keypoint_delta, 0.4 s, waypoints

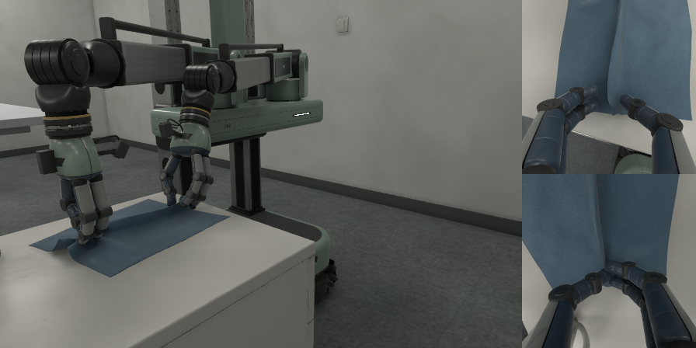R -268 225 515, 1 100 -1, 78 -2 -62, 0, tips 0 -6 142, 12 5 144, -12 6 145. L -160 229 674, -15 89 -43, -84 11 53, 28, tips 0 23 145, 12 -22 147, -12 -22 146. Camera 857, -1 26 96, 100 2 0

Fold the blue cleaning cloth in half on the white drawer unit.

Rt500516490i500486493m500485492 L496506502507501497507499499t500500500i500500500m500500500
